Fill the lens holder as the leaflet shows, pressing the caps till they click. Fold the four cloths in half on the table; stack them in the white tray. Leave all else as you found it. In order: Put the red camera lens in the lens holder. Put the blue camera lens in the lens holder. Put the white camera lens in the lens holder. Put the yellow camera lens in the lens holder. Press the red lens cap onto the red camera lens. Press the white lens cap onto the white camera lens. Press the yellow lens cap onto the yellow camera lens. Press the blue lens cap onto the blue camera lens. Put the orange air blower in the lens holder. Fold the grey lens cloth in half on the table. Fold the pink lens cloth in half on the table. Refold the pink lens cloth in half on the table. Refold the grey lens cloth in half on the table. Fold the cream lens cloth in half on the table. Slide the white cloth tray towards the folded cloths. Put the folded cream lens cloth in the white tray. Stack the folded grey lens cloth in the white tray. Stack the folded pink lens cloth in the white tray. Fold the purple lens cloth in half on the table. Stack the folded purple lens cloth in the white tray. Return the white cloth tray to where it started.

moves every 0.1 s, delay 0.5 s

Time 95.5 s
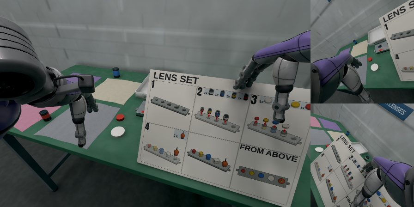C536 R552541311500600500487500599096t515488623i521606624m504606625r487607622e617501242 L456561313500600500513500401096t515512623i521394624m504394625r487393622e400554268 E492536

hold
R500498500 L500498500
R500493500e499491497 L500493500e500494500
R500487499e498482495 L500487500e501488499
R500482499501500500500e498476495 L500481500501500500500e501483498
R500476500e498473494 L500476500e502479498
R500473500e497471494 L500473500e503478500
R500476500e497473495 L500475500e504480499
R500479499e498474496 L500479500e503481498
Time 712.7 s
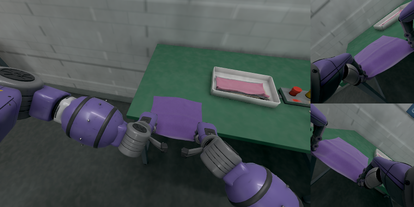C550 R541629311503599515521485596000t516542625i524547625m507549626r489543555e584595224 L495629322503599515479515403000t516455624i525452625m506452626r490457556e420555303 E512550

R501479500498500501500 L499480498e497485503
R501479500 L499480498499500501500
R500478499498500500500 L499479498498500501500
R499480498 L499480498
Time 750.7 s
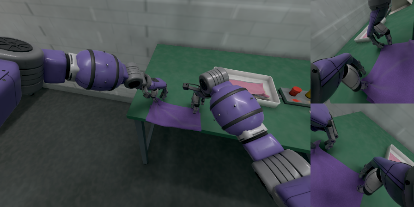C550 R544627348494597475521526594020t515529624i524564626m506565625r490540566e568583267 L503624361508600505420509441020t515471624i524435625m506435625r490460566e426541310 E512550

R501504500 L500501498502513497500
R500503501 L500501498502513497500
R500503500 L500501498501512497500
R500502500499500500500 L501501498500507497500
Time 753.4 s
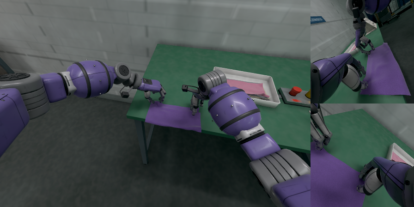C550 R543630348494596474521527594020t515529624i524563626m506564626r490540566e567583267 L500625360520598504404520481020t515471624i524435625m506435625r490460566e422557304 E512550

R500496499m501499500 L499497496500494499500
hold
Ri500499500
hold
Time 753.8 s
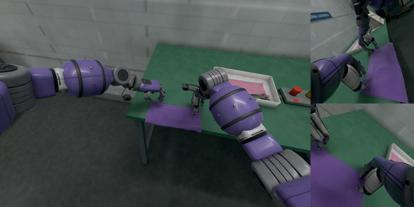C550 R543626347494596473521527594022t515529624i524568626m506565626r490540566e568583267 L499622358519598508410520463020t515471624i524435625m506435626r490460566e416548304 E512550

R500500499501500500500t500494500i500505500m500506500 L500501499500497501500t500506500i500495500m500494500e502494502
R500499496504500500500t500489500i500511500m500512500 L499501496500494501500t500511500i500489500m500489500e502486504
R500499493505500499500t500484500i500516500m500516500 L502500490500494499500t500516500i500484500m500484500e497492500
R500499492505500499500t500482500i500517500m500517500 L502500488499493499500t500518500i500482500m500483500e489511492
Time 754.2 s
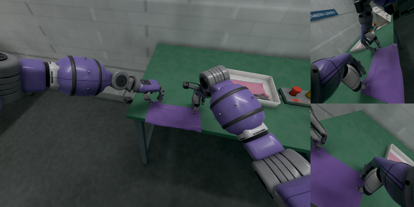C550 R543625347494596473521527594020t515529624i524565626m507564625r490540566e568582267 L499621357519598509412521458020t515471624i524435625m506435626r490460566e416545304 E512550

R499498491507500499500 L499499491500490499500i500488500e483528484
R498498488509500498500t500493500 L497500490501486500500e482536478
R499498486510500497500 L497499488502483500500
R500498485511500497500 L497498487502482499500
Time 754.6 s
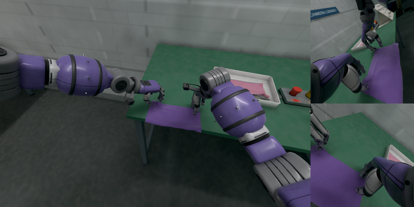C550 R543625345495597478521523595040t515519624i524575626m507575626r490540566e569584264 L499622355518598510415521452040t515480625i524425625m506425626r490460566e415542305 E512550

R500499484511500498500 L497499487501482499500
R499497485511500498500 L498500486501482499500
R498499484511500498500e511507476 L498502485502483499500
R498503483510500498500 L496505485503485499500
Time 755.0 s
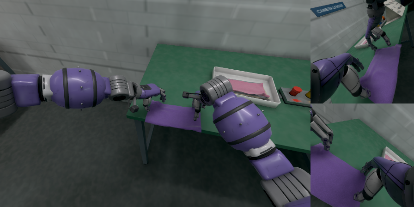C550 R543624341498600490522510597064t515507624i524586626m507586626r490540566e573589256 L498621350516598514426522437065t515493625i524414625m506414626r490460566e409555297 E512550

R499505482510500498500 L495507484503487498500
R499505482510500498500 L495508484504487498500
R498505481509500498500 L494509484504487499500
R498505481509500497500 L494509484504487499500e503515488
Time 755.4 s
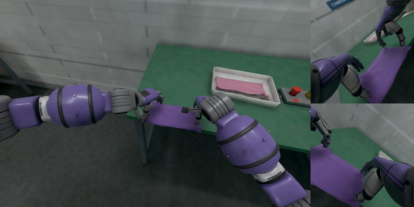C550 R543623335501600507522493597064t515507624i524586626m507586626r490540566e577593245 L497621344514597520445524420065t515494624i524414625m506413626r490460566e407565290 E512550

R498508485511500497500 L495511487505488498500
R499514490513500497500 L497515491509491497500
R499518494514500497500 L497518495511493497500
R499519494515500497500 L497519496512494497500
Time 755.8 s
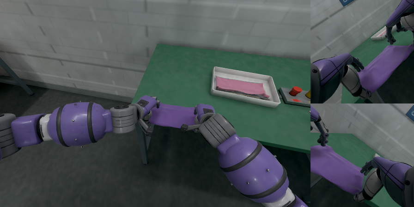C550 R542625328504598522521478595064t515507624i524586626m507586626r490540566e580596234 L494624337511595527463530412065t515494624i524413625m506413626r490460566e407573284 E512550

R499516495512500498500 L497515497510496498500
R499508497506500499500 L499507498506498499500
hold
L500501500
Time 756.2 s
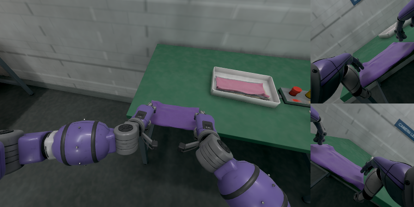C550 R542630324509592539520460589064t515507624i524586626m507586626r490540566e579598222 L492630334511591540477541412065t515494624i524413625m506413625r490460566e409580277 E512550

hold
R501501503t500501500i500501500 L501500502
R502500507t501510500i500497500m500495500r500500499 L502500507t501489500i500505500m500505499r500500499
R502500511501500500500t500502500i500499500m500498500r500500501 L503500512t500498500i500502500m500502500r501500500
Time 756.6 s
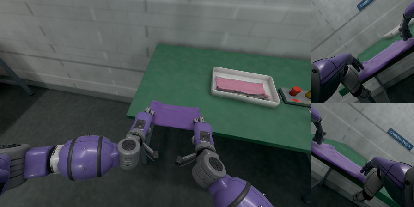C550 R541633322510586549519450584064t515507624i524586626m507586626r490540566e576599217 L492634333511586549482550415065t515494624i524413625m506413625r490460566e410584273 E512550

R502500513t500506500i500498500m500497500r500499500e501499511 L503500513501500500500t500492500i500504500m500504500r500500499
R503500512501500499500t500498500i500499500m499500500r500500501 L503500513t500502500i500501500m500500501r500500501
R503499512 L503499512i500501500
R503499511498500501500 L503498511498500500500i500499500m500499500e503496510
R502498508493500502500 L502499508493500501500
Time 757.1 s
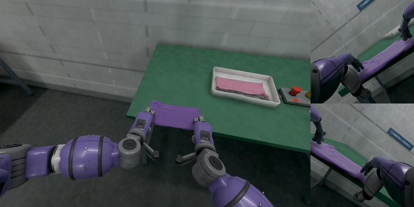C550 R542634324510586549519450584058t515511625i524585626m507584626r490541565e576600218 L492634335511586549482550415058t515489625i524416625m506416625r490460566e411585274 E512550

R502499506488500502500t500499500m501500500 L501499506488500503500
R501500504487500503500 L501500504487500503500
R501501503490500502500 L501501502490501502500r500500499
R500500501495500501500 L500501501495500501500
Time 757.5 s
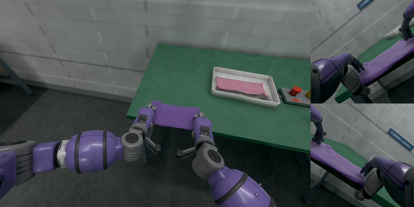C550 R543634330511586550519449584057t515511625i524584626m506583626r490540566e576599223 L494634341511586550482551416057t515489625i524417625m506416626r490460566e413584277 E512550

L500501500498500500500
hold
Rm499500500 Lm500501500
R500501499t500505500i500496500m500495500 L500501499501500500500t500495500i500505500m500505500
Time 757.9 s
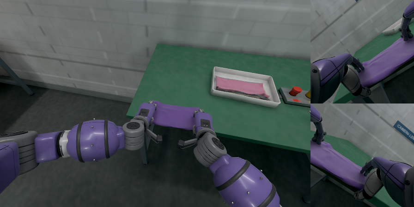C550 R544634331508593536520463591058t515510625i524584626m507583626r490540566e578597229 L494634342508593536480536409058t515490625i524417625m506416625r490460567e414581282 E512550

R500501497502499500500 L499502496503500500500
R500501495503499499500i500496500 L499502495503500500500
Rt501514498i500493499m500492498r500500499 Lt500494499i500503499
Rt502530493i499485498m499484496r500500497 Lt501477495i499512498m500512497r500500498
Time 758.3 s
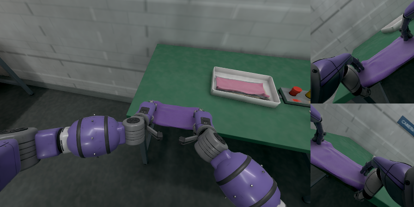C550 R544633331507594534521466592059t515510625i524584626m507584626r490540566e578597230 L494634343508594533480534408058t515490625i524416625m506416625r490460566e414581282 E512550

Rt503536489i499481496m499481494 Lt503464490i498519497m500520495r500500497
Rt502523493i499487497m499486497r500500497 L499502499t502474493i499515498m500517496
Rt501515497i500492499m500493500r500500497 Lt501484496i499511499m500509499r500500497
R501502502502501500500t501511498i500495500m500498502r500500498 L499503501501500500500t501490498i500508499m500503501r500500497
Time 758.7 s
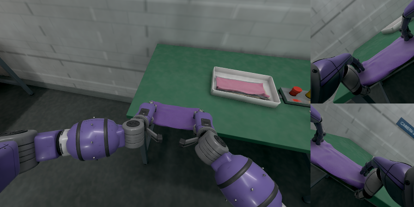C550 R543633330508593536519463591050t515515625i524580626m507581626r490540566e578598228 L494634341508593536480537409051t515485625i524421625m506418625r490460566e414582281 E512550

R500503499505501499500t500504499i500500501m500502502r500500501 L499504499505500499500t500496500i500505500m500500502
R499504497505500499500t500496501i500505501m500506503r500500504 L499504498505500499500t500498500i500503500r500500497
R500503499t500492501i500506501m500506502r500500504 L499504499i500503500
Rt500491501i501505501m500506502 L499503500500500500500t500499500m500501501r500499498
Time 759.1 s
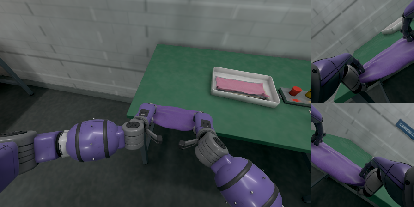C550 R543633330508593537519462591026t515527623i523569624m506567622r490541563e578598228 L494633341508592537480538410026t516472623i523429625m506432622r490460563e414582281 E512550

Rt500495500m500505501 Lt500501500i500502500r500499500
Ri500501500m500504502 Lr500499501
R500501501500500500500 Li500501500r500500503
R500501501m500502501 Lt500501501m500500501
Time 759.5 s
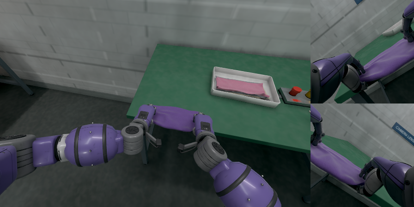C550 R543633329509590543519456588029t515526624i523570625m506570624r490540564e577599224 L494633340509590543481544412026t516472623i523431625m506431624r490460559e413583278 E512550

Lr500501503
hold
Rm501500500 Lr500500502
Lm500501501
